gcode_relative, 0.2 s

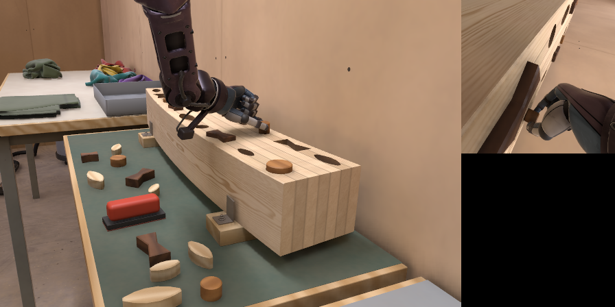R 466 -415 925, 61 -65 -46, 73 68 -1, 9, tips 13 23 104, 13 53 105, 5 37 53, -9 35 47, -18 35 43. Base. Camera -178 -921 1126, 70 64 -31, 68 -73 1

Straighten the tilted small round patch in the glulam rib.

G91 G1 X0.5 Y-0.4 Z-4.4 A0.0 B0.0 C0.0 S0.0
